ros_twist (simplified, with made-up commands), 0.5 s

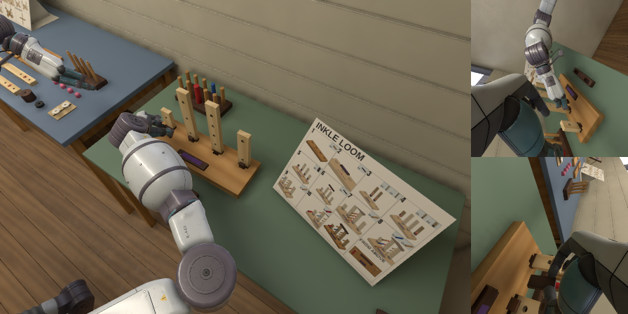R 769 224 916, 75 -3 -66, -5 99 -10, 8, tips 25 37 133, 28 75 136, 9 56 79. L 612 429 1080, 58 0 -82, -14 98 -10, 37, tips 21 -19 153, 21 -97 155, 9 -54 93. Base. Camera 545 -456 1637, 36 46 -81, 76 -65 -3

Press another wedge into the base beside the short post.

right_twist: {linear: {x: 0.021, y: 0.143, z: -0.069}, angular: {x: -0.10, y: -0.33, z: 0.41}}
right_gripper: {position: 0.000}
right_thumb: {thumb_x: 0.000, thumb_y: 0.000, thumb_z: 0.000}
right_index: {index_x: 0.000, index_y: 0.000, index_z: 0.000}
right_middle: {middle_x: 0.000, middle_y: 0.000, middle_z: 0.000}
left_twist: {linear: {x: 0.000, y: 0.000, z: 0.000}, angular: {x: 0.00, y: 0.00, z: 0.00}}
left_gripper: {position: 0.037}
left_thumb: {thumb_x: 0.000, thumb_y: 0.000, thumb_z: 0.000}
left_index: {index_x: 0.000, index_y: 0.000, index_z: 0.000}
left_middle: {middle_x: 0.000, middle_y: 0.000, middle_z: 0.000}
cmd_vel: {linear: {x: 0.000, y: 0.000}, angular: {z: 0.000}}
